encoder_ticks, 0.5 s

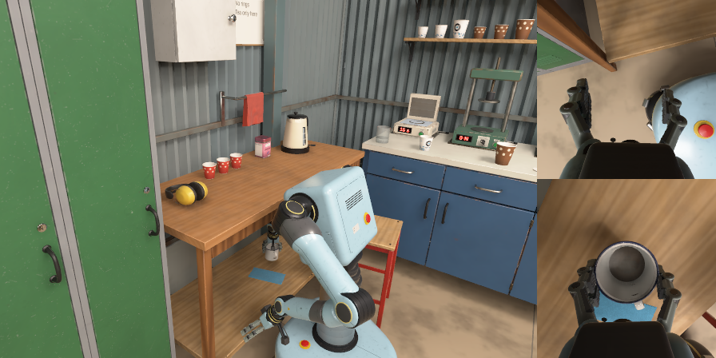R joints 42 8 54 -8 -62 53, 611 -382 256, 23 -26 -94, -79 -61 -2, 83. L joints -48 17 133 -10 -31 9, 207 291 378, 56 2 -83, -22 -96 -18, 104. Torso joints 89. Camera -463 1165 1449, 54 -76 -36, -81 -59 2
2524,2143,2664,1958,1345,2653,83,1500,2243,3558,1937,1693,2146,104,89

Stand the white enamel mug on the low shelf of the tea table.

2584,2144,2497,1943,1451,2669,73,1500,2242,3558,1938,1693,2146,104,89
